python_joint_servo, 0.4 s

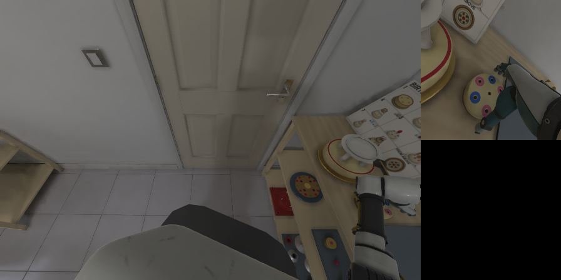R joints 17 28 73 -7 -76 68, 461 -540 40, 0 0 -100, 32 -95 0, 96, tips 15 -26 115, 21 119 116, 4 119 117, -13 120 113, -28 116 93. Torso joints 462. Base. Camera 60 22 696, 55 22 -80, 37 -93 0
arm.servo_j([0.290, 0.489, 1.271, -0.125, -1.319, 1.179])
arm.gripper.move(0.096)
arm.move_thumb(0.015, -0.026, 0.115)
arm.move_index(0.021, 0.119, 0.116)
arm.move_middle(0.004, 0.119, 0.117)
arm.move_ring(-0.013, 0.120, 0.113)
arm.move_little(-0.028, 0.116, 0.093)
torso.move(0.462)
base.move(0.000, 0.000, 0.000)

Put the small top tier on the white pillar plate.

arm.servo_j([0.288, 0.477, 1.237, -0.139, -1.284, 1.188])
arm.move_ring(-0.013, 0.121, 0.113)
